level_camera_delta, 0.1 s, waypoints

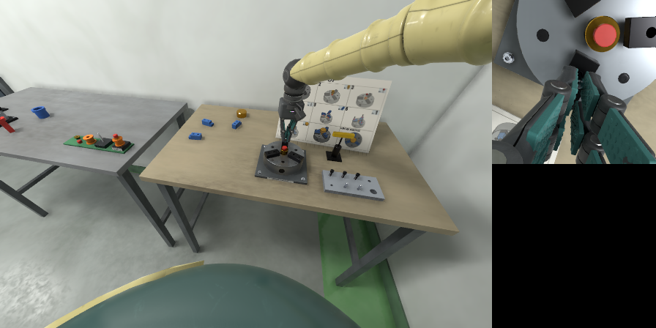R 161 417 604, 0 100 0, -100 0 2, 7. Base. Head 44 44. Camera 522, 0 69 72, 100 0 0

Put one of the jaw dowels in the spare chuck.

R499505500500499500515
